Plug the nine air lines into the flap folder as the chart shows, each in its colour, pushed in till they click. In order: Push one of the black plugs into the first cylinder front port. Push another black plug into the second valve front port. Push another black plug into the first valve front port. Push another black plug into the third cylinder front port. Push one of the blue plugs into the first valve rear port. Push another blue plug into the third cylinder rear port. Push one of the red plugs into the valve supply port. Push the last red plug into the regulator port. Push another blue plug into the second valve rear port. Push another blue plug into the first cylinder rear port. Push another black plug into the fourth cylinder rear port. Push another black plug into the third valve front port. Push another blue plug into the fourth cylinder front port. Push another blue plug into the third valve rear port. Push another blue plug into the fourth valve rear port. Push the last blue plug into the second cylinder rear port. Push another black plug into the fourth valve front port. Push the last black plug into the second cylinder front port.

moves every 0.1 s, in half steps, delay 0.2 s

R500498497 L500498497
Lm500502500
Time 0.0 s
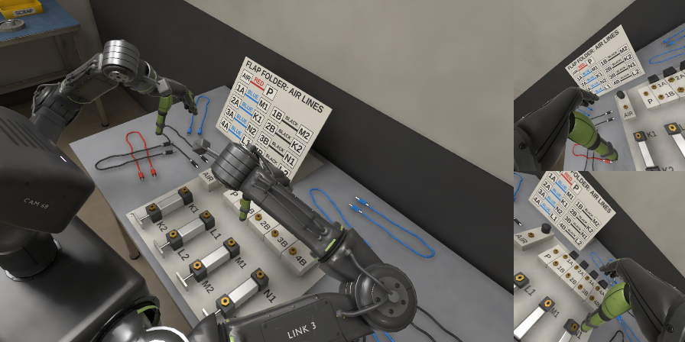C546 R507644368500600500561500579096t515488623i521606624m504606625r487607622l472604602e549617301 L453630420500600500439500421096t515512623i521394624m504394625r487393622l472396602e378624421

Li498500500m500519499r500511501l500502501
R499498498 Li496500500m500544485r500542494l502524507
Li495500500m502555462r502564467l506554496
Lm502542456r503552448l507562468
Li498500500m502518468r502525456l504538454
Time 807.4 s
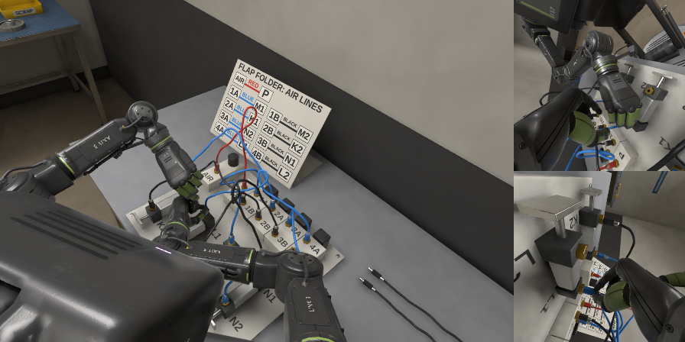C546 R469685392564545562433492574000t512538624i516555625m507544570r490541562l478539556e528653325 L465663390543588519460500592017t515476625i515431625m507457574r490460566l479461559e391629350

R506504498
R506498498
R506496498
R504492499
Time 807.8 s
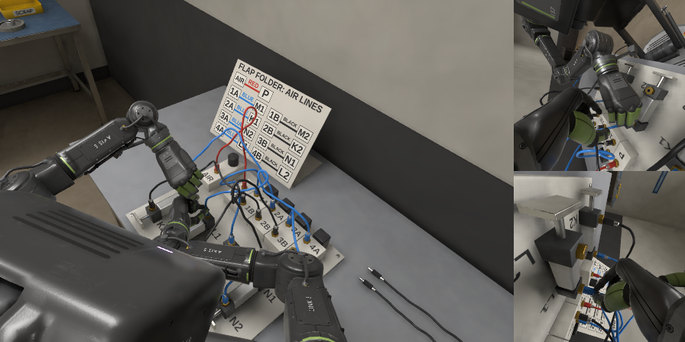C546 R469685392564545562433493574000t513538624i516555625m507544570r490541562l478539556e528653325 L465663390543588519460500592017t515476625i515431625m507457574r490460566l479461559e391629350

hold
Rt501507498i501492498
R504496499
hold
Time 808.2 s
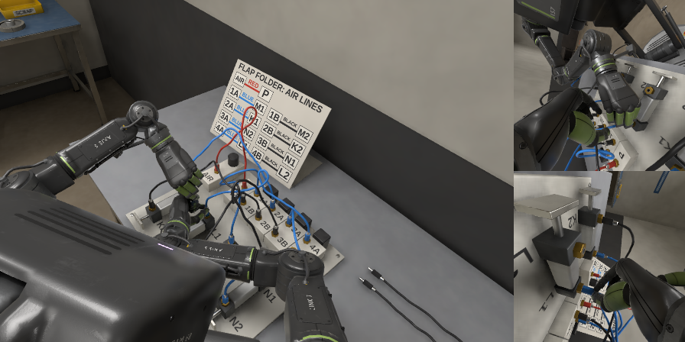C546 R470685392564545562433493574000t515538624i516553625m507544570r490541562l478539556e528652325 L465663390543588519460500592017t515476625i515431625m507457574r490460566l479461559e391629350

Rr500500501 L499496498
R504498499t500502500i500499499m500500501l501500501 L490482502
R503500497t500494500i499507500m500500503r500499503l500500502 L479464506
Rt500489500i499514500m500500504r500499503l500499502 L472456506
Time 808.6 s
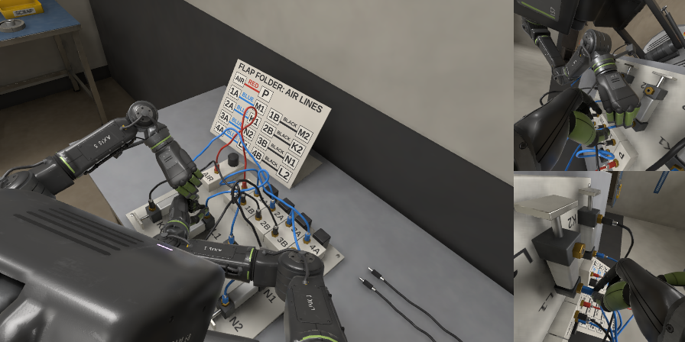C546 R470684392564545562433493574000t515539624i516552625m507544570r490541562l478539556e528652325 L464663390543588519460500592017t515476625i515431625m507457574r490460566l479461559e390629350

R501498497t500488501i499513500r500499503l500500502 L469456510
R491490488t500492501i499509500r500500502l500500502 L462456519
R481480478t500497500i499503500 L456458526
R474466472 L451458528
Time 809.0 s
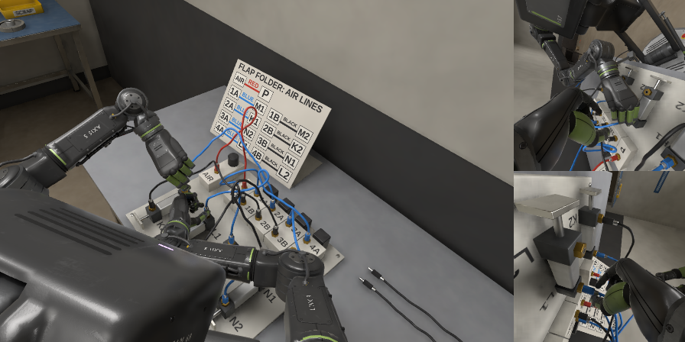C546 R470685392565545562434493575009t515530624i516564625m507544574r490540565l479539558e528652325 L459655393543588519460500592017t515476625i515431625m507457574r490460566l479461559e388625350

R474456472e480486510 L454460526
R484468481 L473474515
R496488491 L494490502
hold
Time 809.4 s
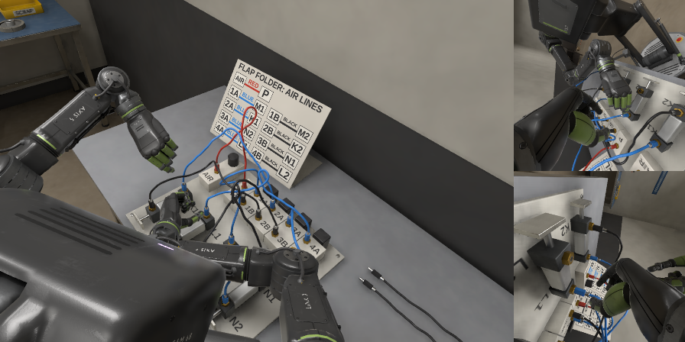C546 R464677386564545562433493574013t515527624i515567625m507544574r490540566l478539560e524651327 L447645400543588519460500592017t515476625i515431625m507457574r490460566l479461559e388618351

hold
R498468490492504507500 L481482512
R495438481483506517500e496478512 L458466525
R495424476478508521500e498458522 L449458528
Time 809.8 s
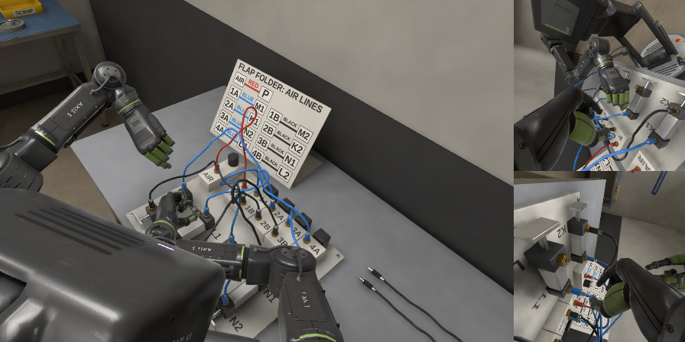C546 R464677386565545562434493574013t515527624i515567625m507544574r490540566l478539560e524651327 L447645400543588519460500592017t515476625i515431625m507456574r490460566l479461559e388618351

R501424476477510524500e503444529 L454462526
R508424476477510524500e509438529 L475476514
R514426475477512524500e514436525 L494490502
R520426475478514526500e519438521
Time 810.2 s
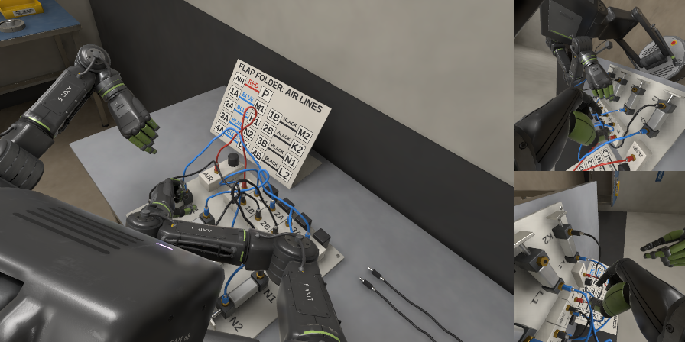C546 R463663381560563550439495579013t515527624i515567625m507544574r490540566l478539560e524643331 L437637406543588519460500592017t515476625i515430625m507456574r490460566l479461559e391610353

R528428472478514526500e528440517
R536432471480514525500e537442513
R540436471482516524500e546442508
R549438472482516526500e554446501
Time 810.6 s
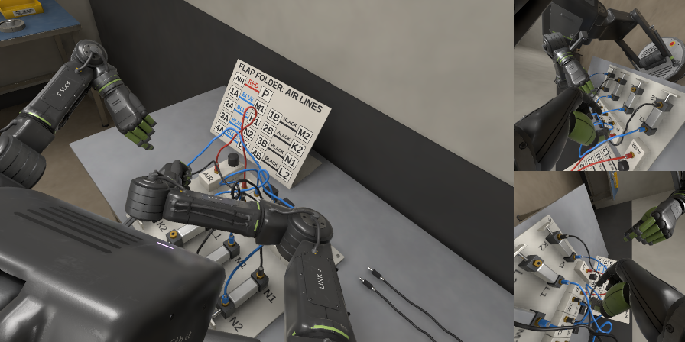C546 R466648375550580533447498585013t515527624i515567625m507544574r490540566l478539560e529629336 L436637407543588519460500592017t515476625i515430625m507456574r490460566l479461559e392609353

R556440474482516526500
R563446473482518526500
R566452472482520526500
R572456474484520525500e556502483
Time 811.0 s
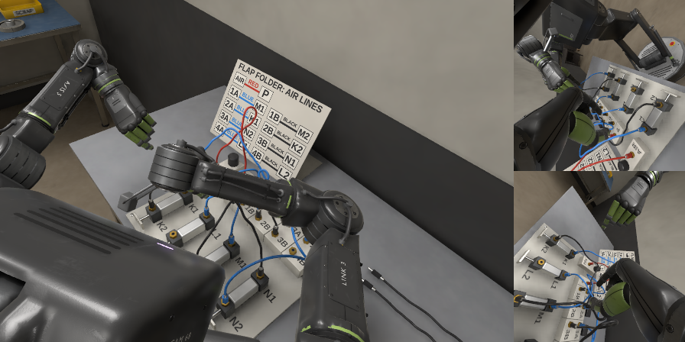C546 R476635369535592517457500590013t515527624i515567625m507544574r490540566l478539560e540619336 L436636407543588519460500592017t515476625i515430625m507456574r490460566l479461559e392609353

R577462477486520525500e566494476
R581470477488520524500e574496469
R585476476488522524500
R588482479490524523500e571512457
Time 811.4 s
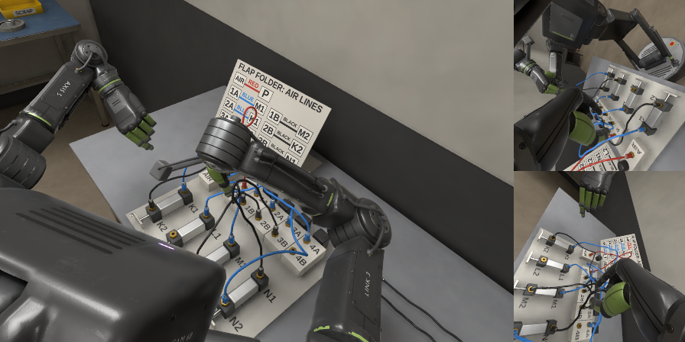C546 R490626363517598501471504596013t515527624i515567625m507544574r490540566l478539560e553619332 L436637407543588519460500592017t515476625i515430625m507456574r490460566l479461559e392609353

R589488480490524523500
R592494483492524523500
R596500486493526522500
R598506488495526521500
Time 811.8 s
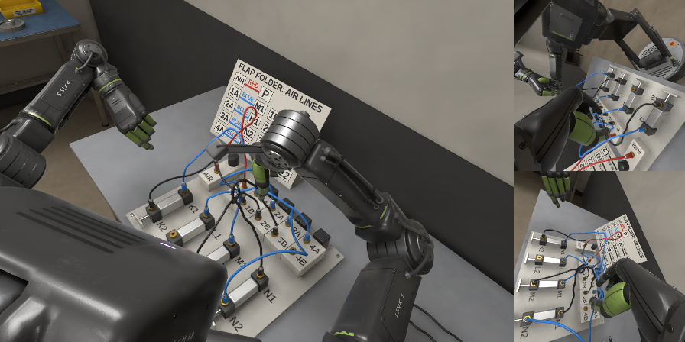C546 R508623358498600492487507599013t515527624i515567625m507544574r490540566l478539560e569621323 L436636407543588519460500592017t515476625i515430625m507456574r490460566l479461559e392609353

R600512487495526521500
R600518487497528520500
R601522489499528520500
R599528489501528519500
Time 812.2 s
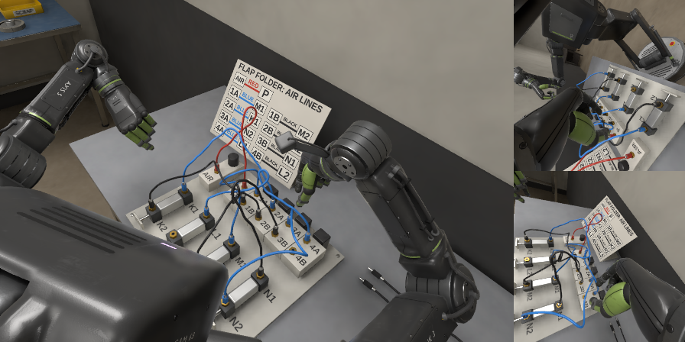C546 R529624356480597490505511599013t515527624i515567625m507544574r490540566l478539560e584628307 L436636407543588519460500592017t515476625i515430625m507456574r490460566l479461559e392609353

R595536491502528516500
R591542492502526516500
R590546495504526516500
R586552495507528512500
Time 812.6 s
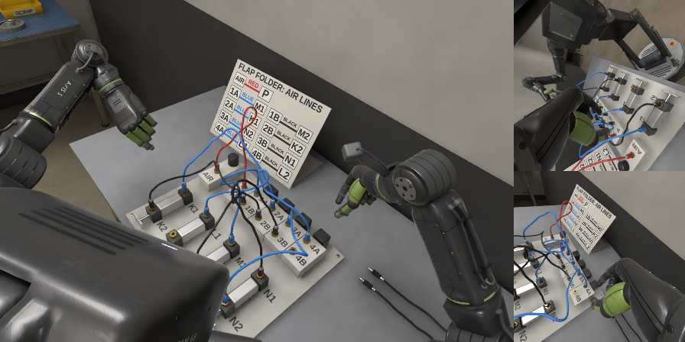C546 R550631354464593497524513596013t515527624i515567625m507544574r490540566l478539560e594633284 L436636407543588519460500592017t515476625i515430625m507456574r490460566l479461559e392609353

R580556495507528512500e503522419
R571564496509526512500
R568572497509524512500
R564576499510524509500
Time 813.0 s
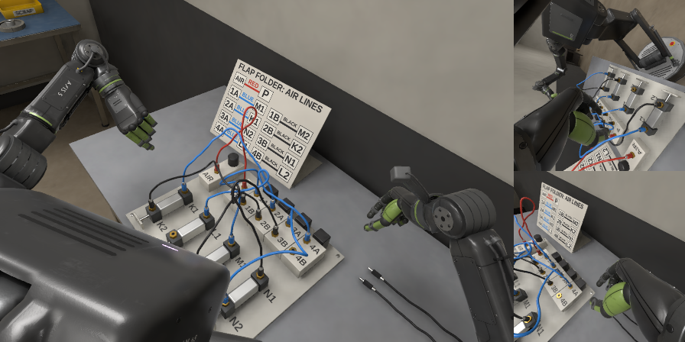C546 R569642354454588509541512590013t515527624i515567625m507544574r490540566l478539560e598636263 L436636407543588519460500592017t515476625i515430625m507456574r490460566l479461559e392609353

R558582499512524508500
R549588498514522508500
R540592499514520508500
R532594500516520507500
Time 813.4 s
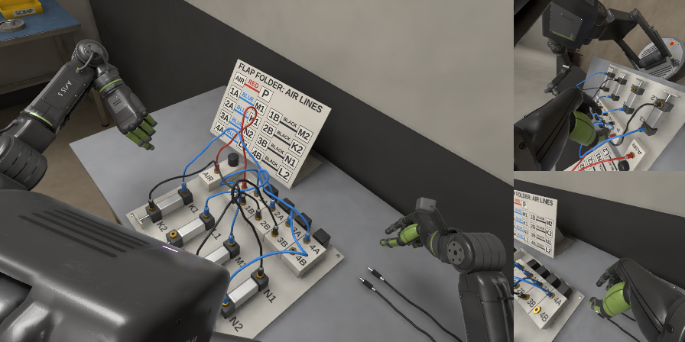C546 R584658355450583525556509582013t515527624i515567625m507544574r490540566l478539560e592648253 L436636407543588519460500592017t515476625i515430625m507456574r490460566l479461559e392609353

R525596503517518506500
R519598504517516506500
R513594501517514504500
R508572499511510502500
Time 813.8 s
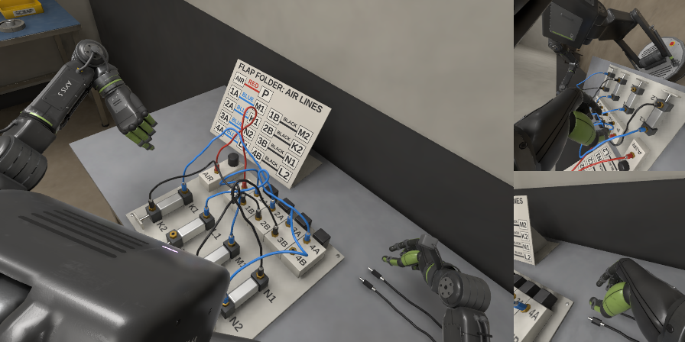C546 R592679356450576541567504574013t515527624i515567625m507544574r490540566l478539560e580662246 L436636407543588519460500592017t515476625i515430625m507456574r490460566l479461559e392609353

R504548500
R500534500
R497526499
R497514499
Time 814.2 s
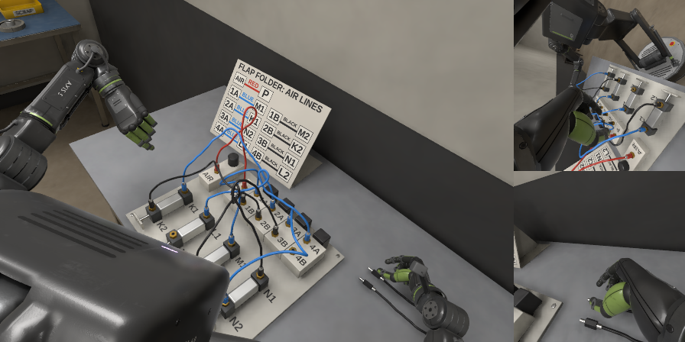C546 R595695357451571551572500569013t515527624i515567625m507544574r490540566l478539560e572670245 L436636407543588519460500592017t515476625i515430625m507456574r490460566l479461559e392609353

hold
hold
hold
hold
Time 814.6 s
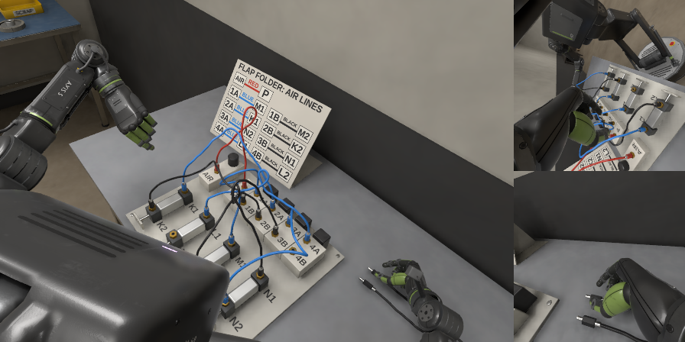C546 R595699357451571551572500569013t515527624i515567625m507544574r490540566l478539560e571671245 L436636407543588519460500592017t515476625i515430625m507456574r490460566l479461559e392609353

hold
R497496499 L495498498
R496496500
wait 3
R497506497493500492500
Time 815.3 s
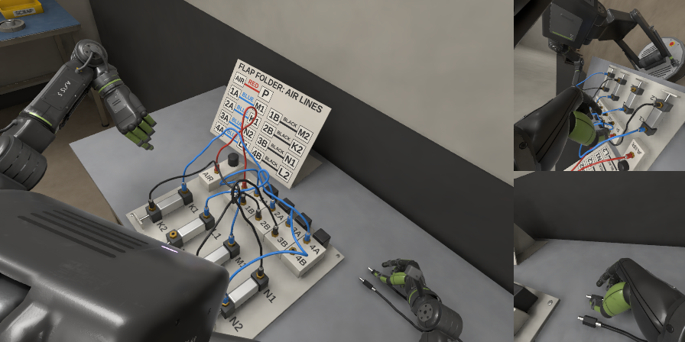C546 R594699357451571551572500569013t515527624i515567625m507544574r490540566l478539560e571671245 L436636407543588519460500592017t515476625i515430625m507456574r490460566l479461559e392609353

R492514497483498485500
R492514497485498484500
R494510496489500489500
R497510497
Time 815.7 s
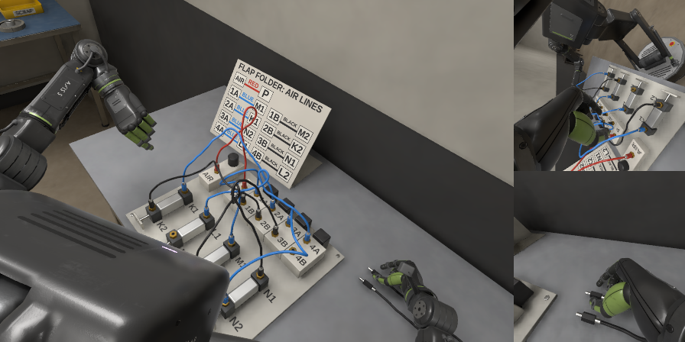C546 R594702357456578545571500570013t515527624i515567625m507544574r490540566l478539560e571671246 L436636407543588519460500592017t515476625i515430625m507456574r490460566l479461559e392609353

R497506499
R497506499
R499506498499500498500
hold
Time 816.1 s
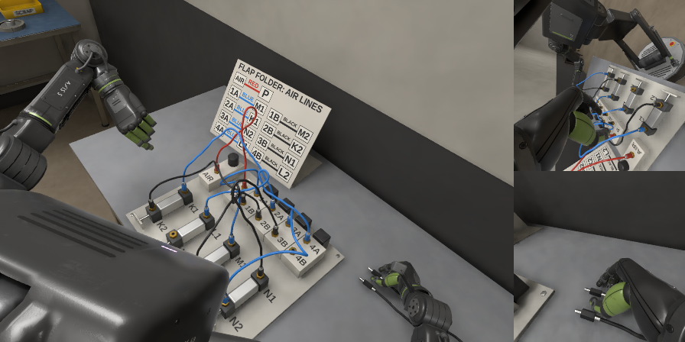C546 R593704356459581542572500570013t515527624i515567625m507544574r490540566l478539560e571671246 L436636407543588519460500592017t515476625i515430625m507456574r490460566l479461559e392609353

hold
Rt500504500i501495500
hold
Ri501495500
Rt499503500i500495500
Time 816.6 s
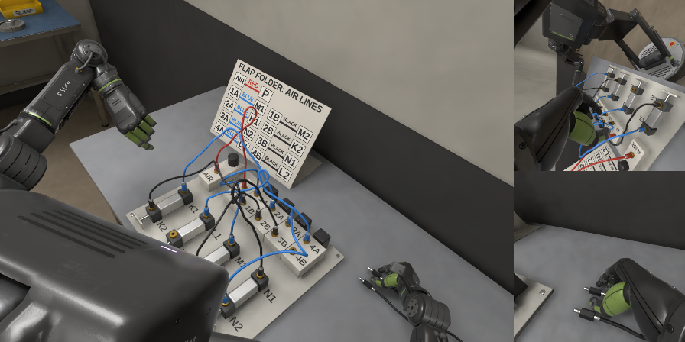C546 R593705356459581542572500570013t515527624i515566625m507544574r490540566l478539560e571671246 L436636407543588519460500592017t515476625i515430625m507456574r490460566l479461559e392609353

Rt499503500i500495500
Ri500495500
Rt500504500i501495500
Rt500506499i501493498
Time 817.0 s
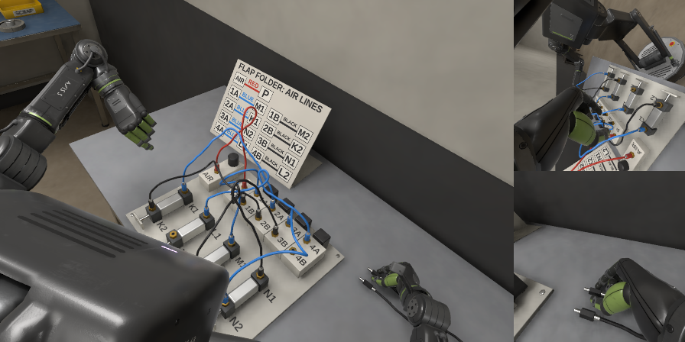C546 R593705356459581542572500570005t515532624i516559626m507544574r490540566l478539560e571671246 L436636407543588519460500592017t515476625i515430625m507456574r490460566l479461559e392609353

Rt501518494i503482492m500500497r500500497l501500498
Rt503529487i505472485
Rt502524490i504478489m500500497r500500497l501500497
R497492499t501514495i502487495m500500497r500500497l501500497
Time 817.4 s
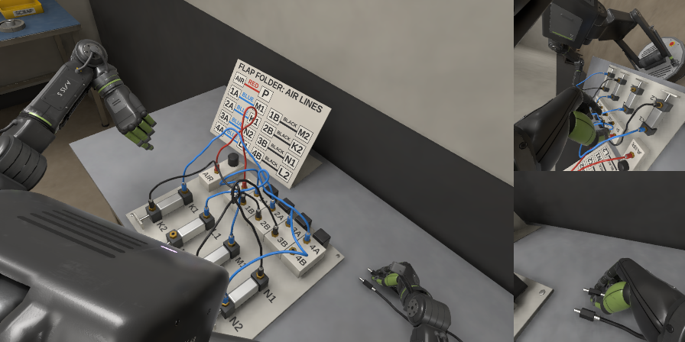C546 R593705356459581542572500570003t515533624i516556625m507544573r490540566l479539559e571671246 L436636407543588519460500592017t515476625i515430625m507456574r490460566l479461559e392609353

R497484499t501512496m500500497r500500497
R495470493502498499500t502512496m500500497r500500497l500500498
R489458487501494497500m500500497r500500497l500500498
R486462486501492497500
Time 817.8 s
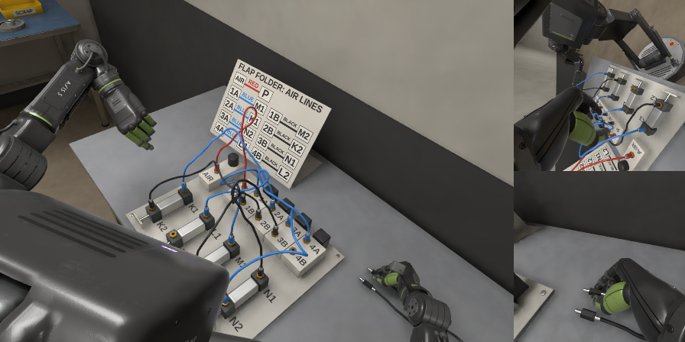C546 R593704356459581542572500570002t515534624i516557625m507544569r490540562l480539556e571671246 L436636407543588519460500592017t515476625i515430625m507456574r490460566l479461559e392609353

R491478493499496498500i502487495m500500497r500501497l500501498
R497492497m500500497l500501498
hold
Rm500501498r500501499l500501499
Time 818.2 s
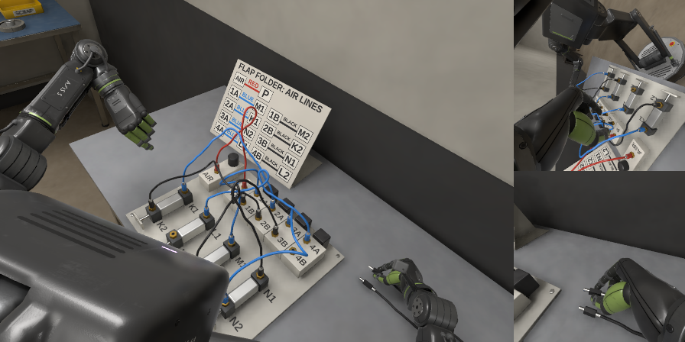C546 R591697354459582541569498572002t515533624i516557625m507544566r490540559l479540553e573669244 L436636407543588519460500592017t515476625i515430625m507456574r490460566l479461559e392609353

R499498498502498499500l500501499 L499500496501498497500
R494492496502488495500 L498508490503490490500
R485488495504476488500r499501499l500501499 L497516482504482481500
R480484493504470483500 L498518477503476475500
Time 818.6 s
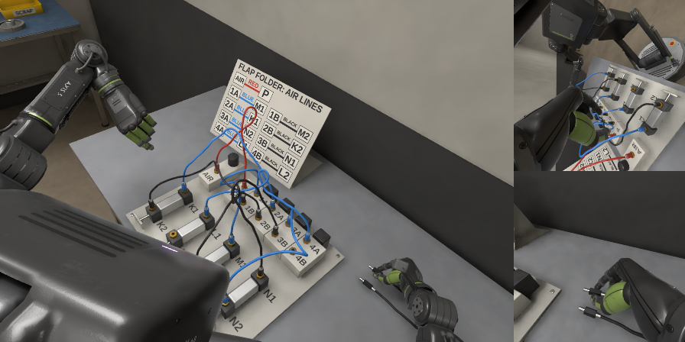C546 R591697354459582541569498573003t515534624i516557625m507545563r490541557l479541552e573669244 L436637407543588519459500591017t515476625i515430625m507456574r490460566l479461559e392609353

R480486493504470483500 L498516477502474473500
R480486493504470483500 L498516477503476475500
R480486493504470483500 L500518478505476474500
R482486492506470483500 L500520478504476473500
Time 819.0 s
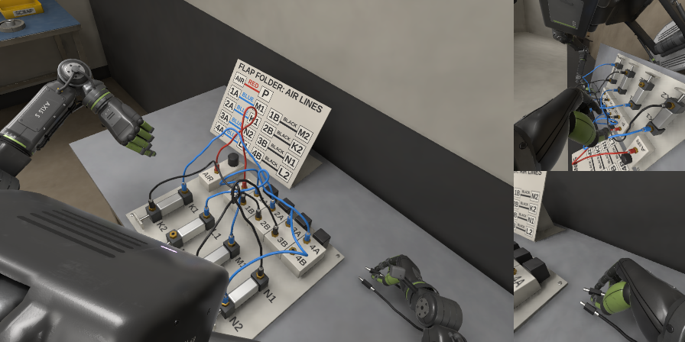C546 R588695353460585535552490585003t515534624i516557625m507545563r490542556l478542551e577664242 L437640404552580529445505584017t515476625i515430625m507456574r490460566l479461559e377620345

R482486492506470483500 L500518478505476474500
R480486493506470483500 L500518478503476475500
R478488493506470483500 L500518478503476475500
R477490492509470484500 L500520478505476474500
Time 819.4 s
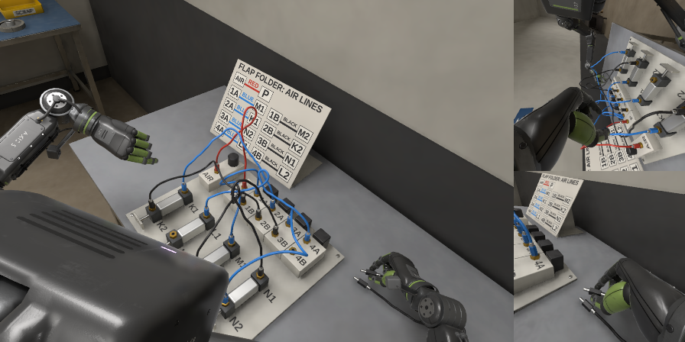C546 R584693352465589530530481594003t515533624i516557625m507545563r490542556l478542551e581660240 L437644400559568542433514573017t515476625i515430625m507456574r490460566l479461559e364629334

R477488492509470484500 L500520478505476474500
R476488494508470482500 L500518478505476474500
R476488494508470482500 L500518478505476474500
R476490494509472484500 L502518478503476475500
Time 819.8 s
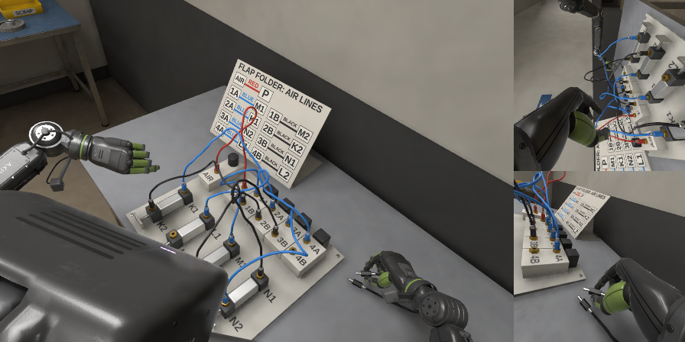C546 R580691350470591527505473596003t516533624i516557625m507545563r490542556l478542551e583657239 L438648396562556556424525560017t515476625i515430625m507456574r490460566l479461559e355635322

R476490494511472483500 L503518480503476475500
R474490495511472483500 L503518480505476474500
R474490495511472483500 L505518479506476476500
R474490495511472483500 L503512486503484486500
